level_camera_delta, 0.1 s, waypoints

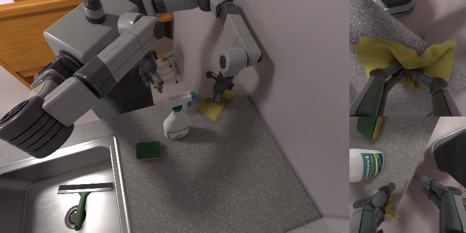R -86 561 441, 17 97 -19, -65 26 71, 51, tips 0 -34 145, 12 34 147, -12 33 147. L 194 673 451, -1 100 -1, 65 1 76, 0, tips 0 10 145, 12 -9 147, -12 -5 145. Camera 1602, -1 88 47, 100 1 0

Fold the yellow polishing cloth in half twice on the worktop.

R500500501500500499500t500500500i500500500m500500500 L499477499500501500500t500488494i500512495m500508497
